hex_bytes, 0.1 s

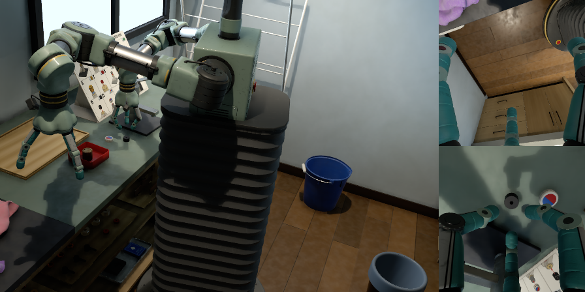R -261 915 1689, 0 100 0, -92 0 38, 39, tips 0 -28 147, 24 14 147, -24 14 147. L -313 649 987, 0 100 0, 15 0 99, 142, tips 0 82 147, 71 -41 147, -71 -41 147. Base. Camera 1786, 6 50 87, 99 -11 0

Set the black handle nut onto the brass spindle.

80C7F7868800800800B82800800800800800800800800800800800800800800800000800800800800800800800800800800800800
